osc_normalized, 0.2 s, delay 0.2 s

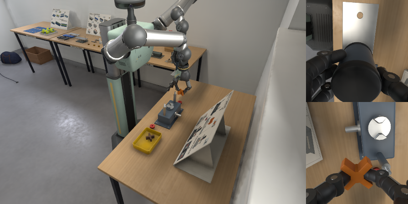R 478 -120 997, 1 0 -100, -100 5 -1, 11, tips 0 -16 143, 23 80 144, 0 13 145, -23 78 145. L 372 79 1078, 0 0 -100, 100 0 0, 47, tips 0 32 145, 23 -23 147, 0 -32 146, -23 -22 147. Base. Camera 820 -1002 1625, -42 68 -60, 86 51 -3

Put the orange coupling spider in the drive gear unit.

[-0.110, -0.085, -0.156, 0.001, 0.004, 0.017, 1.00, 0.000, 0.000, 0.000, 0.000, 0.000, 0.000, 0.000, 0.000, 0.000, 0.000, 0.000, 0.000, 0.000, -0.002, 0.000, 0.000, 0.000, 0.000, 0.49, 0.000, 0.000, 0.000, 0.000, 0.000, 0.000, 0.000, 0.000, 0.000, 0.000, 0.000, 0.000, 0.000, 0.000, 0.000]
